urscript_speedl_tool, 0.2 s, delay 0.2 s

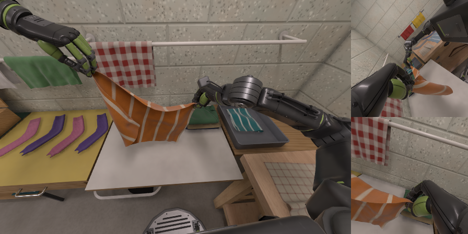R 84 320 388, -39 90 17, 1 -18 98, 0, tips 15 43 123, 21 56 125, 4 54 124, -13 50 122, -28 52 109. L -256 150 330, 27 96 8, -96 26 8, 0, tips 15 -48 121, 22 -55 125, 4 -57 124, -12 -52 121, -28 -54 109. Base. Head -8 45. Camera 587, 0 71 71, 100 0 0

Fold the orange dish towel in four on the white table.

speedl(in_tool([0.024, -0.034, -0.065, -0.01, -0.36, -0.11]), a=5) # right
rq_move(255) # right
set_thumb([0.000, 0.000, 0.000]) # right
set_index([0.000, 0.000, 0.000]) # right
set_middle([0.000, 0.000, 0.000]) # right
set_ring([0.000, 0.000, 0.000]) # right
set_little([0.000, 0.000, 0.000]) # right
speedl(in_tool([0.006, 0.081, 0.073, -0.01, 0.01, -0.24]), a=5) # left
rq_move(255) # left
set_thumb([0.000, 0.000, 0.000]) # left
set_index([0.000, 0.000, 0.000]) # left
set_middle([0.000, 0.000, 0.000]) # left
set_ring([0.000, 0.000, 0.000]) # left
set_little([0.000, 0.000, 0.000]) # left
set_base([0.000, 0.000, 0.00])
set_head([0.00, 0.00])
